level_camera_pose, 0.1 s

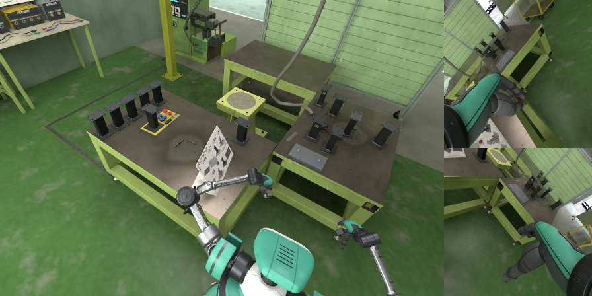R 642 1082 483, 0 100 0, 24 0 97, 96, tips 15 -12 123, 21 106 124, 4 106 125, -13 107 122, -28 104 102. L 292 1081 717, 0 100 0, -81 0 -58, 0, tips 15 -41 124, 24 -54 126, 6 -54 125, -10 -42 57, -22 -42 51. Base. Camera 1414, 4 72 69, 100 -6 0
R661771371500600500524500597096t500500500i500500500m500500500r500500500l500500500 L573770429500600500419500442000t500500500i500500500m500500500r500500500l500500500 B500500500

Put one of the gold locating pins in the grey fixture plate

R660770371500600500524500597096 Lt500491497i499505498m500504499l501500500 B500493500
